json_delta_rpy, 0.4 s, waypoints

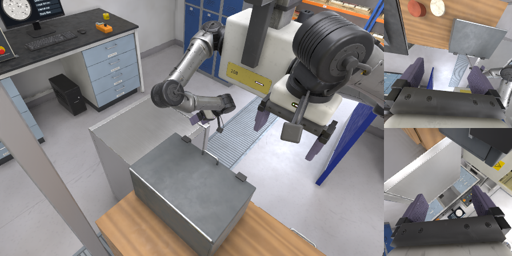R 200 -154 225, 45 -56 -70, 84 0 55, 94. L 542 304 716, 0 0 -100, 0 -100 0, 94. Base. Camera 893 355 1024, -56 -44 -70, -65 75 5

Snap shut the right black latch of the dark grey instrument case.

{"done": true}
